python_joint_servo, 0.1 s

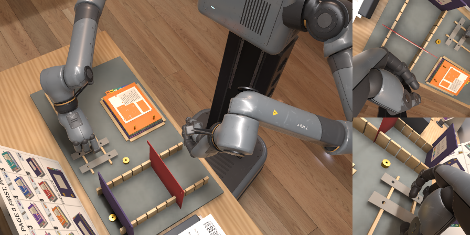R joints 31 51 -43 96 80 -55 -37, 566 -171 50, 0 0 -100, 36 93 0, 27, tips 17 13 112, 26 70 110, 6 44 75, -13 40 67. L joints 30 57 -23 125 99 -91 111, 432 85 257, -50 -79 -36, -34 -20 92, 5, tips 17 -36 124, 24 -58 124, 6 -58 124, -14 -58 121. Torso joints 729. Camera 903 357 1091, -47 -31 -83, -63 77 6
right.servo_j([0.548, 0.898, -0.752, 1.667, 1.404, -0.963, -0.654])
right.gripper.move(0.027)
right.move_thumb(0.017, 0.013, 0.112)
right.move_index(0.026, 0.070, 0.110)
right.move_middle(0.006, 0.044, 0.075)
right.move_ring(-0.013, 0.040, 0.067)
left.servo_j([0.521, 1.000, -0.406, 2.174, 1.728, -1.596, 1.942])
left.gripper.move(0.005)
left.move_thumb(0.017, -0.036, 0.124)
left.move_index(0.024, -0.058, 0.124)
left.move_middle(0.006, -0.058, 0.124)
left.move_ring(-0.014, -0.058, 0.121)
torso.move(0.729)

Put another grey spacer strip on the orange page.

right.servo_j([0.542, 0.898, -0.754, 1.676, 1.387, -0.953, -0.630])
right.gripper.move(0.018)
right.move_thumb(0.017, 0.023, 0.107)
right.move_index(0.026, 0.068, 0.108)
right.move_middle(0.006, 0.043, 0.075)
left.move_thumb(0.017, -0.036, 0.123)
left.move_index(0.024, -0.057, 0.124)
left.move_middle(0.006, -0.058, 0.125)
